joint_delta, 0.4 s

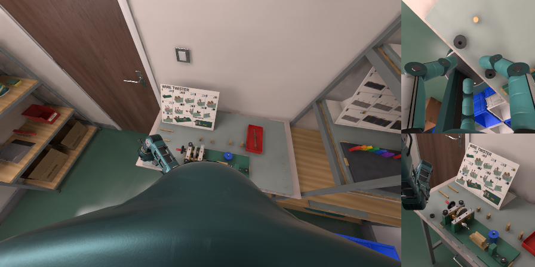R joints -41 14 80 35 -76 116, 355 314 107, 0 -1 -100, 21 -98 1, 39, tips 0 -28 153, 24 14 153, -24 14 153. Torso joints 841. Base. Camera 97 5 919, 50 3 -87, 7 -100 0

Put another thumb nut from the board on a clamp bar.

R481558303537607402499t500500499i500500500m500500500 B500500500
